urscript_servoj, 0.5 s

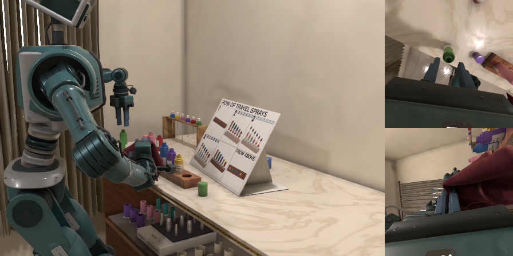R joints 32 64 -84 120 20 43 -70, 284 -61 172, 14 95 27, 5 26 -96, 5. L joints 114 116 -114 130 81 -94 -129, 243 449 146, 2 -1 -100, 56 -83 2, 40. Torso joints 411. Base. Camera 142 -1433 497, 21 96 -20, 98 -21 0
servoj([0.5597, 1.1089, -1.4663, 2.0950, 0.3449, 0.7451, -1.2214]) # right
rq_move(244) # right
servoj([1.9935, 2.0177, -1.9905, 2.2746, 1.4123, -1.6356, -2.2588]) # left
rq_move(162) # left
set_torso([0.411])
set_base([0.000, 0.000, 0.0000])

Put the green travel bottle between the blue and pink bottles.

servoj([0.5585, 1.1072, -1.4668, 2.0931, 0.3453, 0.7478, -1.2212]) # right
rq_move(255) # right
servoj([1.9649, 2.0124, -2.0373, 2.2704, 1.3733, -1.5732, -2.2492]) # left
set_base([0.000, 0.000, -0.0002])
